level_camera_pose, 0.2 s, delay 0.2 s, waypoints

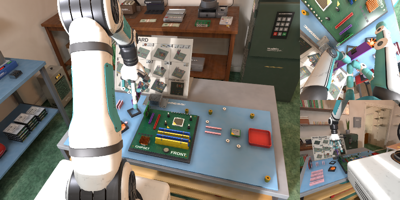R -124 623 785, 0 100 0, -96 0 29, 6, tips 0 -11 133, 96 -31 142, 6 9 134, -7 9 133, -90 -30 145. Base. Camera 792, -7 65 75, 100 10 0
R469656446500600500404500529006t500500500i500500500m500500500r500500500l500500500 B500500500

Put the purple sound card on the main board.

R483669438500600499404500529000t500508493m495492493r505494493 B500501500
